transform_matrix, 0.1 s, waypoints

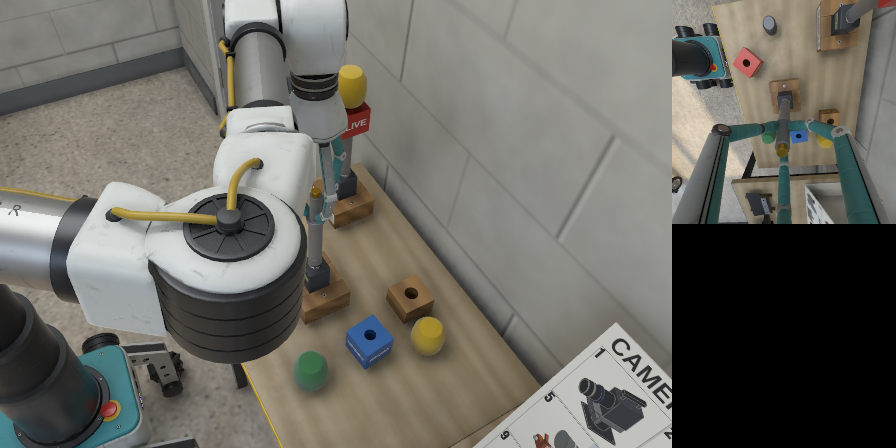R 532 -158 233, -4 -13 -99, 83 -55 4, 13, tips 0 -14 198, 11 6 199, -11 7 198. Camera 305 -649 864, 30 56 -77, 90 -43 3
matrix: 0.551 0.833 -0.043 0.532 0.823 -0.551 -0.134 -0.158 -0.135 0.038 -0.990 0.233; gripper: 0.013; thumb: 0.000 -0.014 0.198; index: 0.011 0.006 0.199; middle: -0.011 0.007 0.198

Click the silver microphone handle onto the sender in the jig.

matrix: 0.549 0.834 -0.052 0.532 0.824 -0.550 -0.138 -0.157 -0.144 0.033 -0.989 0.223; gripper: 0.001; thumb: 0.000 0.001 0.193; index: -0.009 -0.006 0.189; middle: 0.011 -0.005 0.188
